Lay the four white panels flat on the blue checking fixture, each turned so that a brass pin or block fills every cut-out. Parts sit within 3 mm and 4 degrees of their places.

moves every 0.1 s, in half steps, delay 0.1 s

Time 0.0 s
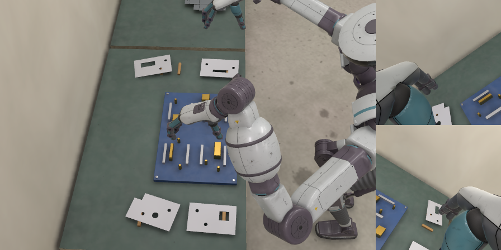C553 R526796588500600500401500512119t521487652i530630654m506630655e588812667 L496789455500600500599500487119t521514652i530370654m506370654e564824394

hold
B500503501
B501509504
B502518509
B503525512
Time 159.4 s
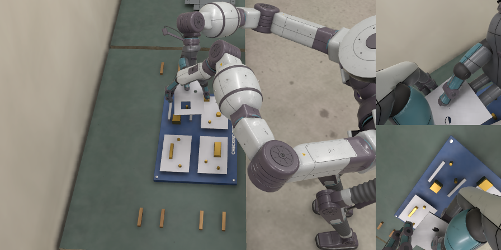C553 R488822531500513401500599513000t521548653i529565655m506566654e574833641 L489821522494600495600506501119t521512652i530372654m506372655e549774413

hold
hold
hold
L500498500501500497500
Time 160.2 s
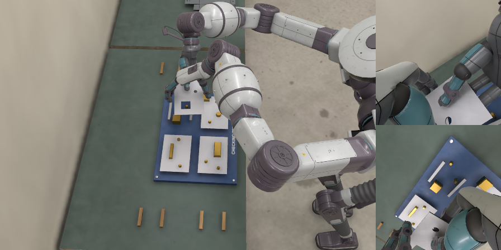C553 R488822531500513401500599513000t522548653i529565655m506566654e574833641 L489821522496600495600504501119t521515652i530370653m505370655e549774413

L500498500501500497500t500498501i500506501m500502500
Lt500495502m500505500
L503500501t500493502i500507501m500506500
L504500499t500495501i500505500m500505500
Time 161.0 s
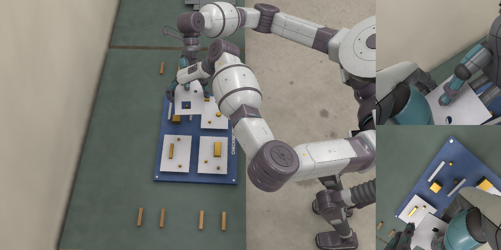C553 R488822531500513401500599513000t521548653i529564655m505566654e574833641 L490820522498600496600502501108t521506653i530377654m506378654e549774413

L500500500t500492502i500510501m500503500
L498500501t500489502i500511501m500504500
L498500501i500509502
Lt500489502i500510502m500504501
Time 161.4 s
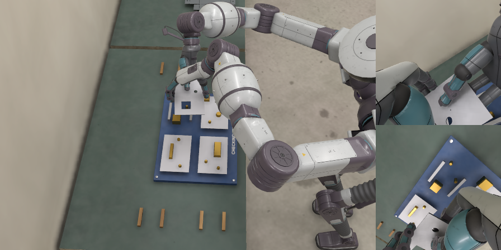C553 R488822531500513401500599513000t521548653i529564654m505566654e574833641 L490821522498600496600502501105t521505654i530379654m506379654e549774413

Lt501489502
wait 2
R500500500t501509497i500494498m501497499
Rt499500500i500499500m500499500
Rt500499500i500501500m500501500
R501500504t500501500i500499500m499500500
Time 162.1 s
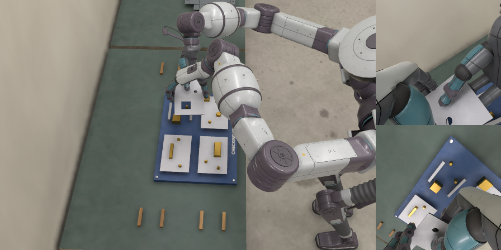C553 R488822531500513401500599513000t521547653i530565655m505567655e574833641 L490821522498600496600502501105t521505654i530379654m506379655e549774413

R499498510t501501500i500500499
R499498517t501500499i500500499m500500499
R500496526t501496499i500505500m500504499
R500496536t500492499i500513500m500510499
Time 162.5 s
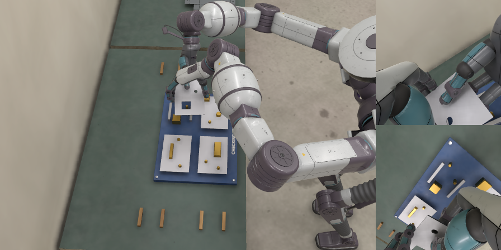C553 R488822533500513401500599513001t521546653i530566655m504568655e575833642 L490821523498600496600502501105t522505654i530380655m506379655e549774413

R499492553503496501500t500488500i500514500m501513500e519488521
R500490569506492501500t500488501i500512500m501512501e516480521
R500488577510486501500t500489501i500510500m501510501e509474513
R503492570518478502500t500498500i500501500m501501500
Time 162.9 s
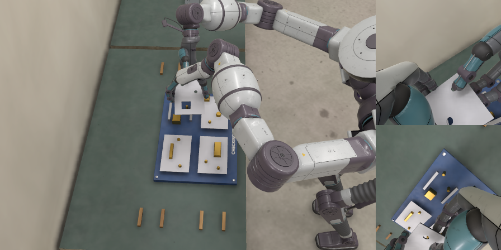C553 R488820544503514401499599514024t521535653i530580654m505580654e578831646 L490821522498600496600502501105t522505654i530380655m506380655e549774413

R504494557527466504500t500498500i500502500m500501500
R507498541530460506500t500496500i500504500m500503500
R511500531534456509500t500491500i500508500m500508500e473430477
R514502529537452512500t500489500i500510500m500511500e488402489
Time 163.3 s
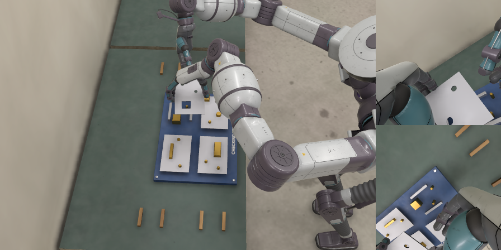C553 R490820558526533409490594531036t521529653i530586655m506586655e574820643 L490821522498600495600502501105t522505654i530380655m506380655e549774413

R518498534535452517500t500488500i500511500m500511500e501392497 Le503494498
R520502535535452520500t500489500i500511500m500511500e515400505
R521502536533454524500t500488500i500511500m500511500e520410508 L499506506500502500500
R523504535531454525500t500489500i500511500m500511500e527424511 L494522513499502498500e497504502
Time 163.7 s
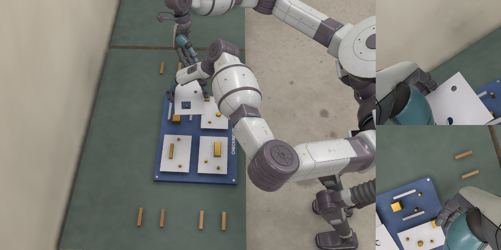C553 R495822566548558434465582546063t521515653i530599655m506599655e576799643 L490821522498600495600502501105t522505654i530380655m506380655e549773413

R524506537528454527500t500488500i500511500m500511500e531440518 L488542525496504498500e485514524
R524506537526454528500t500489500i500511500m500511500e535464525 L483558535495506496500e476526537
R525506538523454531500t500488500i500511500m500511500e538486532 L477576546493508497500e472534545
R527508537518454531500t500489500i500511500m500512500e542500539 L475586550493508497500e472534549
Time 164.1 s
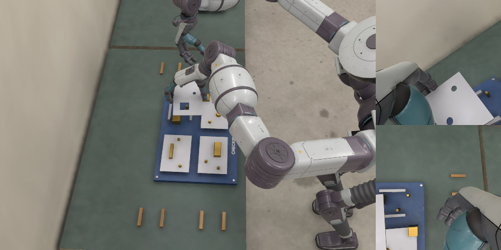C553 R500824574552576460439565544088t521503653i530612655m506611655e581791646 L488828527499600493600501498105t522505654i530380655m506380655e547776418

R527506537515454533500t500489499i500509500m500511500e552508547 L477590549494506499500
R529506536513454534500t500491498i500509499m500511499e560514551 L480586542496506498500
R530508535510454537500i500507499m500508500e571518557 L486576533
R530508535507454536500t500497499e574536559 L491562523498504501500
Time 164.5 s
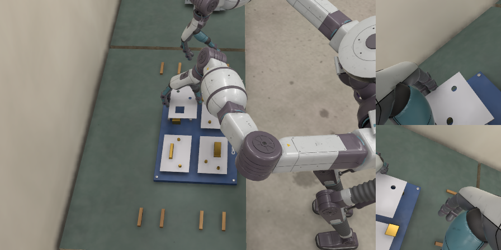C553 R505826582541591487413543525115t521489652i530625655m505626655e591792655 L483847537501599489600498493105t522505654i530380655m506380655e541784429

R530508535503454537500 L494542513
R526508533499454534500 L497524507
R521506529496458531500 L499512503
R519506521496464527500 L500504500500500500500
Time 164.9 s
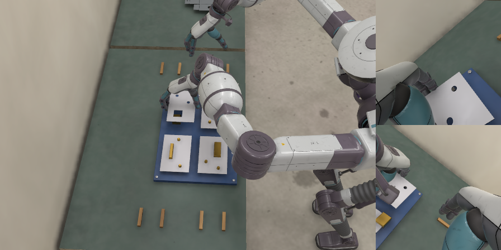C553 R510828590517599501402517494119t521486651i530630654m505631655e608800667 L481856540501599488600498491105t522505654i530380655m506380655e539789432

R512504514496474519500
R505502508496484512500
R502502503496494505500
hold
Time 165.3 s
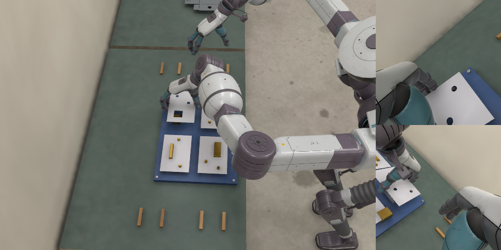C553 R512829594500600501404500474119t521486651i530630654m505631655e620805673 L481857540501599488600498491105t522505654i530380655m506380655e539790433

hold
hold
R500500500500500500500
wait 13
L500502500
L498506501502500499500
L496508501503500498500
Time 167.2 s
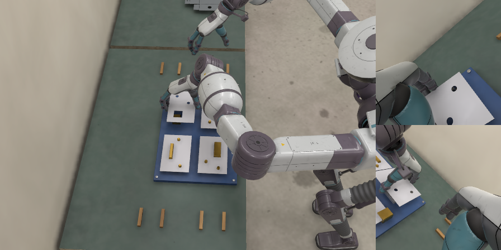C553 R512829593500600500404500474119t521486651i530630654m505631655e620805673 L481857540501599488600498491105t522505654i530380655m506380655e539790433

L493510500
L494510502504500499500
L497510502
L497510499
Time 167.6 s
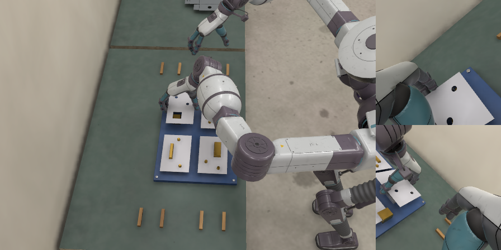C553 R512829593500600500404500474119t521486651i530630654m505631655e620805673 L480859540502599490600497491105t522505654i530380655m506380655e538792432

L497510499502500499500
L496510501
L498510501503500501500
L500510500
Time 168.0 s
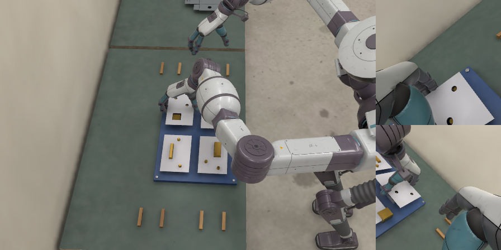C553 R512829593500600500404500474119t521486651i530630654m505631655e620805673 L479861540503600491600497491105t522505654i530380655m506380655e538793432

L500510500
L500510500
L500510500
L500508500
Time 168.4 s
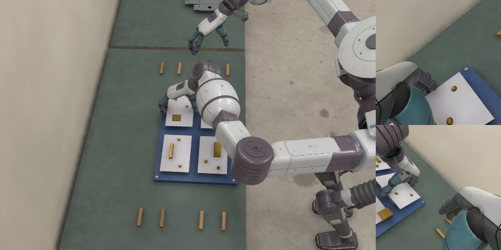C553 R512829593500600500404500474119t521486651i530630654m505631655e620805673 L479864540502600492600497491105t522505654i530380655m506380655e538795431

L500506500e499498503
Re503496501 Lt499488501i499510501m501502499e501492504
L500504500
R498500501e500502500 L500500500
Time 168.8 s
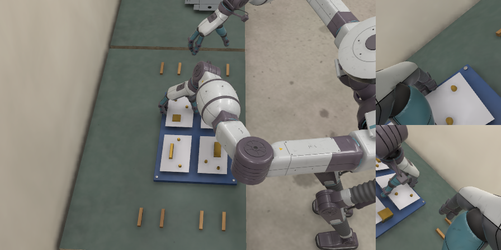C553 R512829593500600500404500474119t521486651i530630654m505631655e620805673 L479865540501600492600498491105t522505654i530380655m506380655e538795431

hold
hold
hold
hold
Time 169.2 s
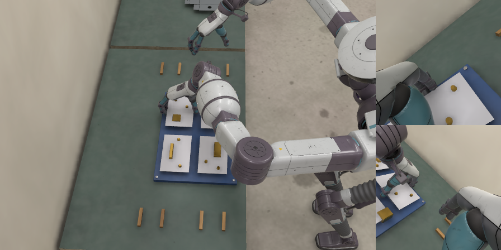C553 R512829594500600500404500474119t521486651i530630654m505631655e620806673 L479865540502600492600498491104t521505653i530380654m506380654e538795431

hold
Lt501491502i500508502m500501501
Lt501493501i500507501
Lt501494501i500506501m499500500
Lt500491502i500507501
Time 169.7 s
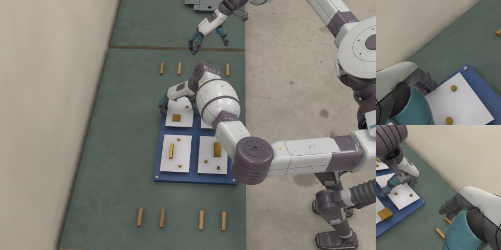C553 R512829594500600500404500474119t521486651i530630654m505631655e620806673 L479865540502600492600498491105t521505653i530380655m506380655e538795431

Li500508501m500501500
Lt500491502i500507501
Lt500490501i500508501
Lt500488501i499509501m500502500
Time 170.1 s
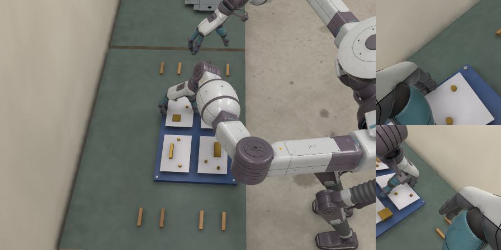C553 R512829594500600500404500474119t521486651i530630654m505631655e620806673 L479865540502600492600498491105t522505654i530380654m506380654e538795431

Lt500488502
Lt500493501i500506501m500501500
L500500500499500498500t500499500i500501500
L500498500t501500500i501500500m500499500
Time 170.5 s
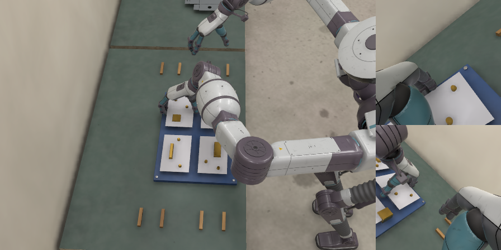C553 R512829594500600500404500474119t521486651i530630654m505631655e620806673 L479865540502600492600497491105t521506653i530380654m506380654e538795432

L500494500t500500501i500499500
L500486500t500500501m500499500
L501478497t499500500i500499500m500498500
L504470492t500503499i500497500m500496500
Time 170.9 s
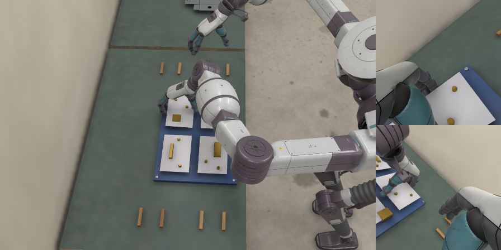C553 R512829594500600500404500474119t521486651i530630654m505631655e620806673 L479863540502600492600497491108t521507654i530378654m506379654e538794432

L510454479503502501500t500506498i500492499m500491500
L515440461503504501500t500506498i500492499m500490500e519470452
L524434434503506501500t500505499i500496500m500494500e530464425
L534438413502506499500m500499500
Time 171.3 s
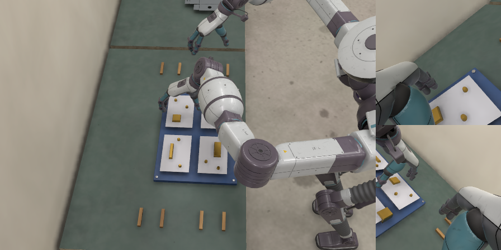C553 R512829594500600500404500474119t521486651i530630654m505631655e620806673 L481853535502600493599498489119t521512652i530369653m506369654e540790426

L541448394502508499500
L544456385503508498500e557494376
L545464379503508498500e566498375
L547466378502508499500e574500380
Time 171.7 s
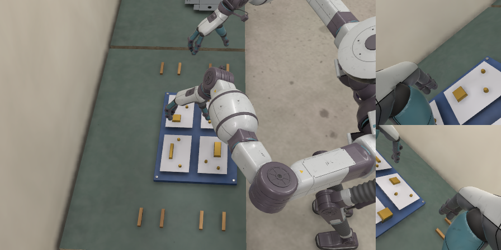C553 R512829594500600500404500474119t521486651i530630654m505631655e620806673 L490842513501600495599498484119t521514652i530370654m506369654e550787403

L548472380502508499500e581508382
L547472378503506498500e587514388
L547474378503508498500e595520390
L546476381503508498500e599524396
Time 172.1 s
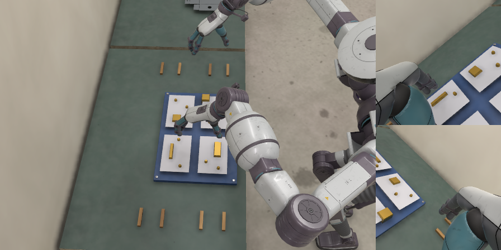C553 R512829594500600500404500474119t521486651i530630654m505631655e620806673 L500836487500600497598499478119t521514652i530370654m506369654e566788378

L543480390503508498500e596522413
R500500500 L535484408501506497500e580522433
L523490437501506497500
L513496465
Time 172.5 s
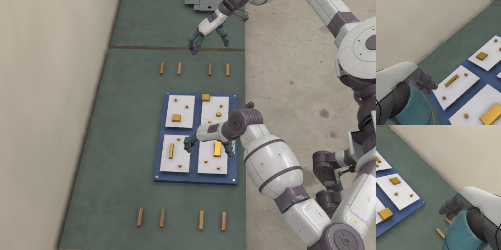C553 R512829593500600500404500474119t521486651i530630654m505631655e620806673 L508832466500600499596500473119t521514652i530370654m506369654e586793359

L505498485
hold
hold
hold
